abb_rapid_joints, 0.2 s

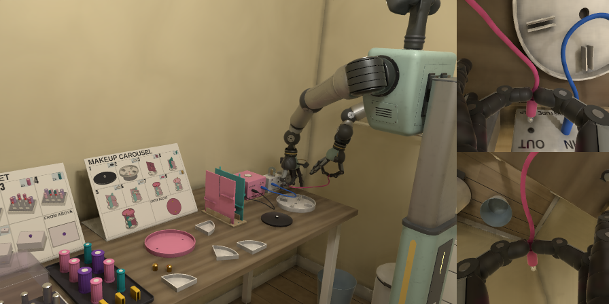R joints 69 51 -105 103 -49 -24 96, 483 -236 867, 18 10 -98, 76 62 21, 1, tips 0 -13 129, 23 84 143, 0 6 130, -23 77 145. L joints 70 -18 -127 28 -62 18 62, 557 -35 831, -7 4 -100, -11 99 5, 0, tips 0 10 129, 23 -77 145, 0 -8 131, -23 -78 145. Torso joints 884. Base. Camera -628 1398 1492, 72 -64 -27, -65 -76 6
T_ROB_R: MoveAbsJ [68.9,50.8,-105.1,103.2,-49.1,-23.7,95.6], vmax, fine, tool0;
T_ROB_R: g_MoveTo 1.4;
T_ROB_R: Set_thumb [0.0,-13.0,129.3];
T_ROB_R: Set_index [23.0,83.5,143.4];
T_ROB_R: Set_middle [0.0,6.1,130.0];
T_ROB_R: Set_ring [-23.0,77.2,144.9];
T_ROB_L: MoveAbsJ [70.5,-18.5,-127.3,28.1,-62.4,18.3,62.4], vmax, fine, tool0;
T_ROB_L: g_MoveTo 0.4;
T_ROB_L: Set_thumb [0.0,10.0,129.0];
T_ROB_L: Set_index [23.0,-77.0,145.3];
T_ROB_L: Set_middle [0.0,-8.1,130.9];
T_ROB_L: Set_ring [-23.0,-77.8,145.4];
Set_torso [883.9];
Set_base [0.0,0.0,0.0];

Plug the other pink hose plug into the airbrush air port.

T_ROB_R: g_MoveTo 0.0;
T_ROB_R: Set_thumb [0.0,-7.5,126.1];
T_ROB_R: Set_index [23.0,88.6,139.9];
T_ROB_R: Set_middle [0.0,-0.7,125.8];
T_ROB_R: Set_ring [-23.0,77.2,144.8];
T_ROB_L: MoveAbsJ [71.2,-16.0,-124.6,32.9,-62.0,14.1,63.3], vmax, fine, tool0;
T_ROB_L: g_MoveTo 0.0;
T_ROB_L: Set_thumb [0.0,4.9,126.0];
T_ROB_L: Set_index [23.0,-77.7,145.4];
T_ROB_L: Set_middle [0.0,0.0,125.9];
T_ROB_L: Set_ring [-23.0,-77.7,145.4];
Set_base [-0.2,0.0,0.0];
